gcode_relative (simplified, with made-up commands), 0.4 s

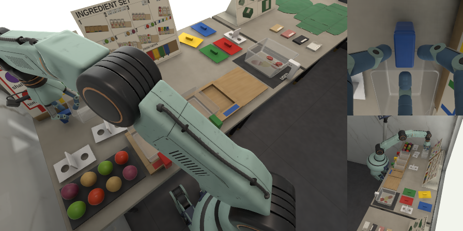R 514 366 56, 0 -1 -100, 93 -37 0, 37, tips 0 -28 146, 22 13 146, -22 13 146. Base. Head -29 57. Camera 39 177 528, 47 -26 -84, -48 -88 0

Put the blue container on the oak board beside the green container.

G91 G1 X0.1 Y-0.1 Z-4.0 A0.0 B0.0 C0.0 S23.9
M100 (thumb) 0.0 6.6 -0.2
M100 (index) -5.6 -3.2 -0.3
M100 (middle) 4.4 -2.2 -0.4
